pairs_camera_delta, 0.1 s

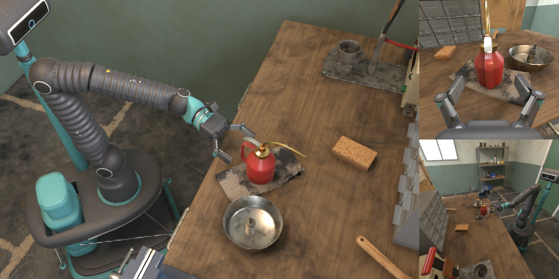R 92 28 1143, 76 59 -26, -64 62 -45, 96. Camera 1804, -5 -62 -78

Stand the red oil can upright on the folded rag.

position x=-27 y=-31 z=-6 rotation rx=+0.2 ry=-0.1 rz=+0.1
